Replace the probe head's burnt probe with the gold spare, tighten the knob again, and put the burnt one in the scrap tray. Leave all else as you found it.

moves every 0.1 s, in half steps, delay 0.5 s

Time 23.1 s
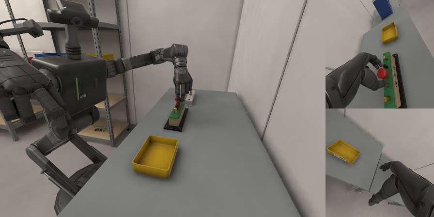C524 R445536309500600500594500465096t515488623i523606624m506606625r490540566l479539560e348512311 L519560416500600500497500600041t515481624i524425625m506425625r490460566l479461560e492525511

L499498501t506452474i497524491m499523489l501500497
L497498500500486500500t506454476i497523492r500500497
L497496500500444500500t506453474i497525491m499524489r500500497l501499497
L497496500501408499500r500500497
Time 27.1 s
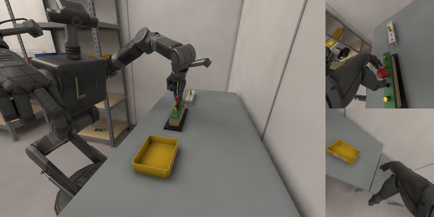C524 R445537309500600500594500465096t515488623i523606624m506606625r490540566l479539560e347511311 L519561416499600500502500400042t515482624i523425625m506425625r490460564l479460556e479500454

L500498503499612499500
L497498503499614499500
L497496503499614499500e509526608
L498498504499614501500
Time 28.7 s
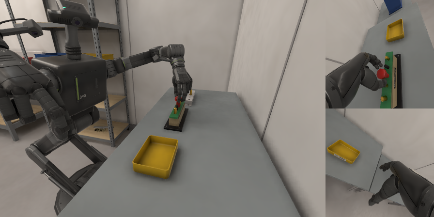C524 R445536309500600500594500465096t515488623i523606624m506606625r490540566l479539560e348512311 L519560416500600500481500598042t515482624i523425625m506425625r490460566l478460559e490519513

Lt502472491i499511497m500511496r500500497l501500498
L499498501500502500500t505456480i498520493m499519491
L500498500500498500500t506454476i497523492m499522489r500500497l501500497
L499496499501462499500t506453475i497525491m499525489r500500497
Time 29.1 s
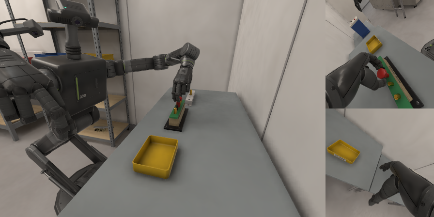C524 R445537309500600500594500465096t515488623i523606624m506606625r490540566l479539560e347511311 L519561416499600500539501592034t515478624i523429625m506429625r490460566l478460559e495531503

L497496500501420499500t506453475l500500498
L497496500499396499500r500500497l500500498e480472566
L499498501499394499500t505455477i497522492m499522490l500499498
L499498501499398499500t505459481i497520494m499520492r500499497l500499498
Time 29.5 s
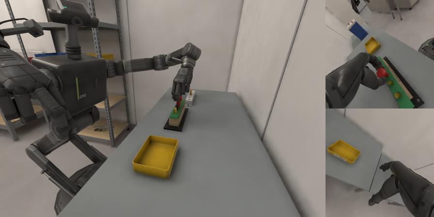C524 R445536309500600500594500465096t515488623i523606624m506606625r490540566l479539560e347512311 L519561416499600500542501591028t516474624i524431624m506431624r490460563l479460557e495531501

L499498501499400499500t504462483i497518494m499518492l500499498e487452510
L500498500499398501500t504465486i497517495m500517493r500499498l500499498
L500498500499394501500t503467487i497516495m500516494r500499498l500499498
L500498500500390500500t503469488i497515495m500515494e504454444
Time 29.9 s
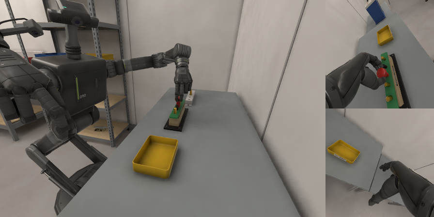C524 R445536309500600500594500465096t515488623i523606624m506606625r490540566l479539560e347512311 L519561416500600501491499600027t515474624i524432624m506432624r490460560l479460555e493529510

L500498500501386499500t504469489i497514496r499499499
L500498500501384499500t504470489m499515495r499499499e504456405
L500498503500382500500t504469488
L500498503500382500500t504467488i498515496m500515494e494466392
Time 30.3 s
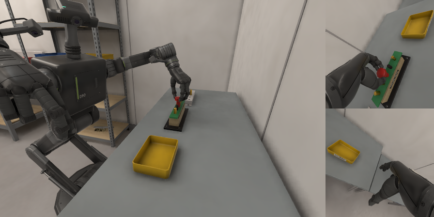C524 R445536309500600500594500465096t515488623i523606624m506606625r490540566l479539560e347511311 L519560416499600500430499571027t515474624i525432625m506431625r490459557l478459552e491520513

L500498503501382501500t504466487i498516495m500516493r500499500e477448386
L500498503503382500500t504465486e463440383
L498498504501382501500i498516495e467464390
L498498504501382501500t505465486e473488399
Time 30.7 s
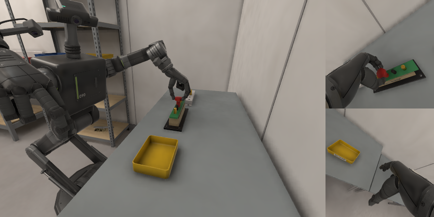C524 R445536309500600500594500465096t515488623i523606624m506606625r490540566l479539560e347511311 L519560416500600499400500502028t515475624i523432625m506431625r490458556l478458551e491512499

L498498504500382503500e480508409
L498498504501386501500e478514416
L497498503501400501500e474510426
L497498503501414501500e465500428
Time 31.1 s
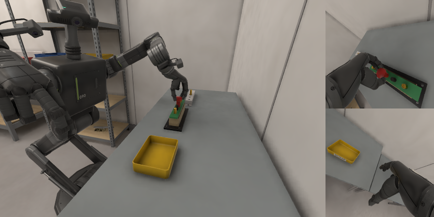C524 R445537309500600500594500465096t515488623i523606624m506606625r490540566l479539560e348511311 L519560416500600499428500430028t515475624i524432625m505432625r490457556l478458551e488503478

L497498503499430501500t503476493i498511497m500511496e466498436
L497496503499460501500t500494499i500503499m500503499
Lt500501500i500499500m500499500
L497498503499500501500t500501500i500499500m500499500
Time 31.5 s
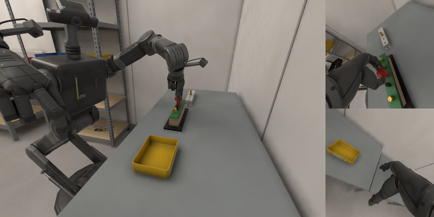C524 R445537309500600500594500465096t515488623i523606624m506606625r490540566l479539560e348511311 L519560416500600500498500400028t515475624i524432625m505432625r490457556l478458551e483502461

Lt500501500i500498500m500498500
Lt500501500i500497500m500498500
Lt500506499i500494500m500494500r500501502l500501501
Lm500496500r500500504l500500503
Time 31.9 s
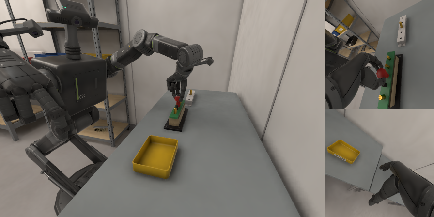C524 R445537309500600500594500465096t515488623i523606624m506606625r490540566l479539560e348511311 L519560416500600500536500407030t515476624i524432625m505431625r490457556l478458551e478502450

L499498501500502500500t500503500i500498500m501498500r500501504l500501504
L497498503500532500500r500503504l501503504e505492514
L498500504500574500500t500498500r500502504l501502505e512480544
L498498504499602499500t500499500r500502504
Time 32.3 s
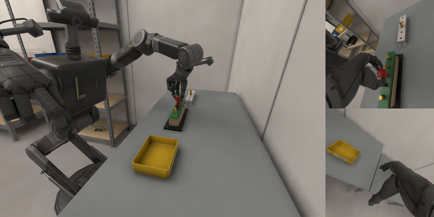C524 R445536309500600500594500465096t515488623i523606624m506606625r490540566l479539560e348511311 L519560416500600500536500407035t515478624i524429625m505429625r490457556l478458551e478502450

L500496503499612499500t500499500r500500502
L499494501500614500500r500500502l500500502e500458572
L499496501500614500500r500500502e513478584
L499498501500614500500r500500502e526498600
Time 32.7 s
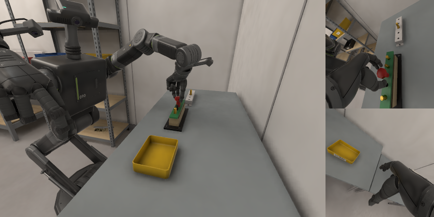C524 R445537309500600500594500465096t515488623i523606624m506606625r490540566l479539560e348511311 L519561416499600500523500403042t515483624i524425625m506425625r490460561l478461556e478501451

L500498503499612499500
L500498503499612499500
L497498503500614500500
L497498503500614500500
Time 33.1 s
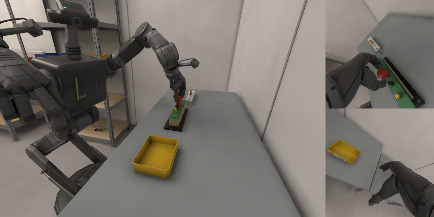C524 R445536309500600500594500465096t515488623i523606624m506606625r490540566l479539560e348511311 L519560416499600500449500414041t515481624i524426625m506426625r490460565l478461559e479493464

L500498503499614501500
L500500503499610501500e509548596
L501500504499606501500
L500500503499602501500
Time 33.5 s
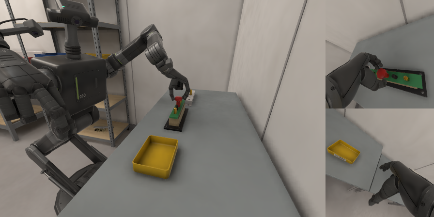C524 R445536309500600500594500465096t515488623i523606624m506606625r490540566l479539560e348511311 L519560416500600500403500475041t515481624i524426625m506426625r490460566l478461560e483493484

L500498503499596501500
L500500503497594500500e521574525
L500498503499594501500e530598505
L501500504499598501500e536612480
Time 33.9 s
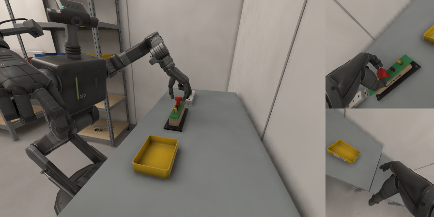C524 R445536309500600500594500465096t515488623i523606624m506606625r490540566l479539560e348511311 L519560416500600501413499550041t515481624i524426625m506426625r490460566l478461560e485501504

L501500504499604501500
L500500503499608501500
L497496500500584500500t500494500i500505500m500506500
L497498500500544500500t500489500i500510500m500510500
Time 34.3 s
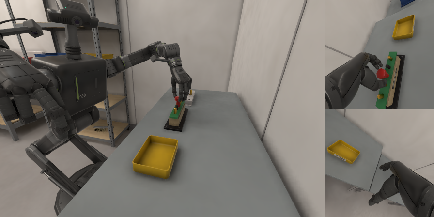C524 R445537309500600500594500465096t515488623i523606624m506606625r490540566l479539560e348511311 L519560416500600500462500593041t515481624i524426625m506426625r490460566l478461560e488513513

L497498503500516500500t501491499i499503500m500503499r500500499l501500499
Lt502476493i498509498m499508496r500500497l501500497
L500500503500504500500t505459482i497518494m499517492
L499498501t506454476i497523491m499522490r500500497l501500497
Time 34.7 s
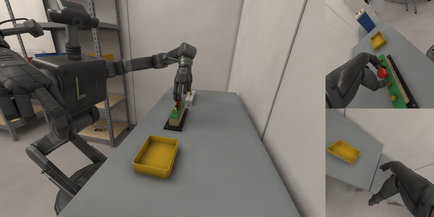C524 R445536309500600500594500465096t515488623i523606624m506606625r490540566l479539560e348511311 L519560416499600500530500595040t515481624i524426625m506426625r490460566l478461560e494529506

L497498500500470500500i498524491r500500497l501500497
L497498500501426499500t506453475i497527490m500525489
L497498500500398497500r500500497l500500498
L497498500499394499500t505455477i496524491m498524490r500499497l500500498
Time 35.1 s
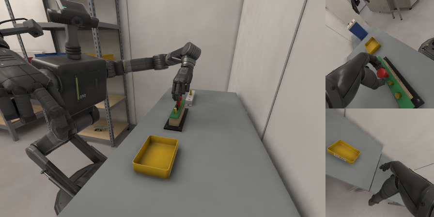C524 R445536309500600500594500465096t515488623i523606624m506606625r490540566l479539560e347512311 L519560416499600500542500591029t515475624i523431625m506431624r490460564l479461558e495531501

L499498501497396500500t506459481i498520493m495520492l500500498e481456538
L500498500497398500500t507463484i498518494m496518493r500499498l500499498
L501498501499398499500t507466486i498516495r500499498
L501498501500394500500t506468488i498515496m500516494l500499499
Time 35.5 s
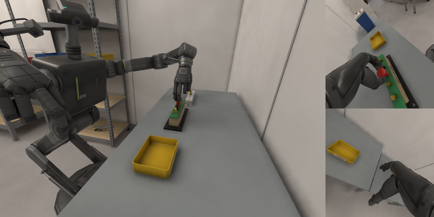C524 R445536309500600500594500465096t515488623i523606624m506606625r490540566l479539560e348512311 L519560416500600501514499599027t514474624i524432625m509431624r490460561l479461555e494530506

L501498501500390500500t505470489i498515496r499499499l500499499
L501498501500388500500m500515495r499499499e503452428
L499498501500386500500l500499499
L500498503500382500500t504470489i498514496r500498499
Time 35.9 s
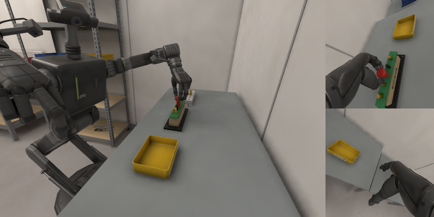C524 R445536309500600500594500465096t515488623i523606624m506606625r490540566l479539560e348511311 L519560416500600500446500584027t513474624i524432625m506431624r490459558l479460553e491522514

L500498503501382499500e500476390
L499500501503384500500e484458388
L499500501501382501500e465436385
L500498503501382501500e465456390
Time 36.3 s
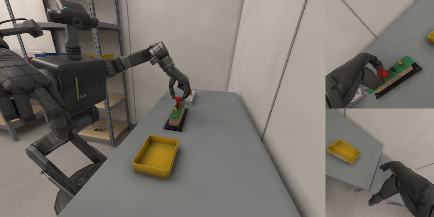C524 R445536309500600500594500465096t515488623i523606624m506606625r490540566l479539560e348511311 L519560416499600500403499526028t515475624i524432625m506432625r490458556l478459551e491514505

L498498504501380501500e467478396
L498498504501382501500e477504406
L498498504500386500500e478510416
L497500503500400500500e478512424
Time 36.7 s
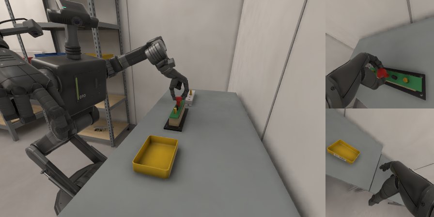C524 R445536309500600500594500465096t515488623i523606624m506606625r490540566l479539560e348511311 L519560416500600500414500450028t514475624i524432625m506432625r490457556l478458551e490507485

L497500503499414501500e471502431
L497498503499424501500t504476493i498511497m500511496e463498435
L497498503499452501500t501490498i499504499m500504499
Lt499500500i500499500m500499500
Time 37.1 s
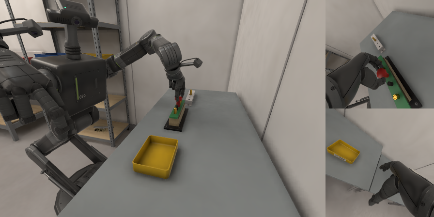C524 R445536309500600500594500465096t515488623i523606624m506606625r490540566l479539560e348511311 L519560416500600500477500403028t514475624i525432625m506432625r490457556l478458551e484501465

Lt500501500i500499500m500499500
Lt500501500i500498500m500498500
Lt500501500i500498500m500498500
Lt500504499i500495500m500495500r500501501l500500501
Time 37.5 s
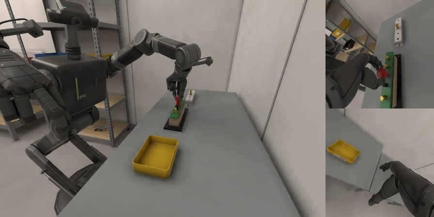C524 R445537309500600500594500465096t515488623i523606624m506606625r490540566l479539560e348511311 L519560416501600501533500406028t514475624i524432625m506432625r490457556l478458551e479502452

L499498501t501506499r500502504l500501504
Lt501504500r500501503l500501503
Lt501501500i499499500r500502506l501502505
L498500504500520500500r500500504l501500503
L498500504500562500500t500498500r500500504l500500503e506480533
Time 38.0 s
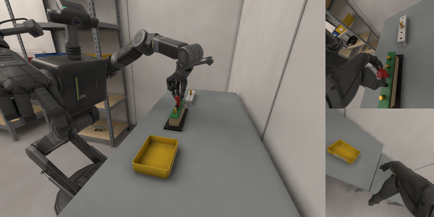C524 R445536309500600500594500465096t515488623i523606624m506606625r490540566l479539560e348511311 L519560416500600500536500407033t514478624i524430625m506429625r490457556l478458551e478502450

L497498503500596500500r500500502l500500502e511470558
L499494501497612500500r500500502
L499496501497616500500
L500498503499616499500r500500502l501500501e506468582
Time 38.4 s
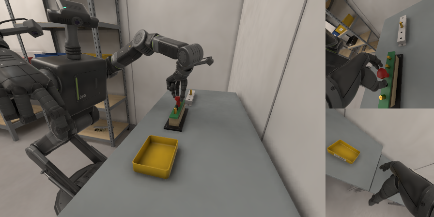C524 R445536309500600500594500465096t515488623i523606624m506606625r490540566l479539560e348511311 L519560416500600500536500407042t515483624i524426625m506425625r490459560l478460555e478502450

L499498501500616500500r500501501e522492595
L500498503500614500500r500501501
L500498503499612499500l500501501
L498498504499614499500
